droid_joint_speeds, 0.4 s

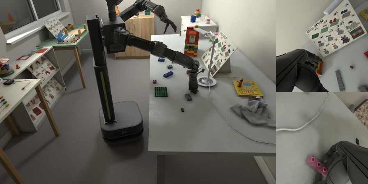R joints 79 47 -116 51 77 -71 122, 540 -510 739, 5 13 -99, -30 -95 -13, 15, tips 14 19 90, 14 58 90, 5 36 62, -9 33 56, -18 32 50. L joints 116 11 -98 95 78 -81 86, 516 -57 1071, 0 0 -100, -100 0 0, 81, tips 13 10 103, 18 -89 104, 3 -90 105, -11 -90 102, -24 -88 86. Torso joints 670. Base. Camera -93 -1553 1527, 16 82 -55, 97 -23 -6

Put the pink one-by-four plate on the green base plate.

[0.00, 0.00, 0.00, 0.00, 0.00, 0.00, 0.00, 0.89, 0.002, 0.013, 0.000, 0.000, -0.014, 0.001, 0.000, 0.000, 0.000, 0.000, 0.000, 0.000, 0.000, 0.000, 0.000, 0.00, 0.00, 0.00, 0.00, 0.00, 0.00, 0.00, 0.00, 0.000, 0.000, 0.000, 0.000, 0.000, 0.000, 0.000, 0.000, 0.000, 0.000, 0.000, 0.000, 0.000, 0.000, 0.000, 0.000, 0.000, 0.000, 0.000]
